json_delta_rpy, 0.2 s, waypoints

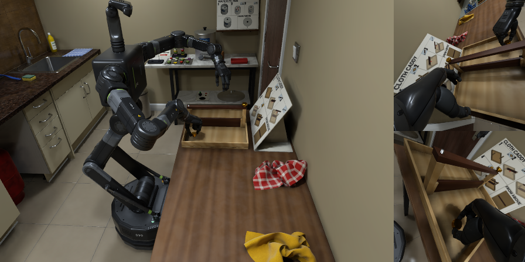R 361 -77 42, 0 0 -100, 80 60 -1, 13, tips 15 28 124, 15 67 125, 6 44 63, -10 41 57, -22 42 51. L 499 215 189, 0 0 -100, -54 84 0, 69, tips 15 -5 125, 24 -89 125, 6 -89 125, -10 -41 66, -22 -39 60. Base. Camera 540 -1289 833, -11 84 -54, 99 11 -4

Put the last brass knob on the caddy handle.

{"right": {"position": {"x": 0.3, "y": 1.2, "z": 28.1}, "rotation": {"roll": 0.0, "pitch": 0.1, "yaw": 0.5}, "grip": 0.00, "thumb": {"thumb_x": 1.0, "thumb_y": 11.7, "thumb_z": -3.0}, "index": {"index_x": 1.9, "index_y": -12.5, "index_z": -3.1}, "middle": {"middle_x": 0.0, "middle_y": 0.3, "middle_z": -0.1}, "ring": {"ring_x": -1.0, "ring_y": 1.0, "ring_z": -1.0}, "little": {"little_x": 0.5, "little_y": -0.6, "little_z": 0.3}}, "left": {"position": {"x": 0.0, "y": 0.2, "z": 0.1}, "thumb": {"thumb_x": 0.1, "thumb_y": -0.4, "thumb_z": 0.0}, "index": {"index_x": -0.1, "index_y": 0.3, "index_z": 0.0}, "middle": {"middle_x": -0.1, "middle_y": 0.5, "middle_z": 0.0}, "ring": {"ring_x": 0.0, "ring_y": -0.1, "ring_z": -0.5}, "little": {"little_x": 0.2, "little_y": -0.5, "little_z": -0.7}}, "base": {"forward": -0.1, "left": -0.1, "turn_left": 0.0}}
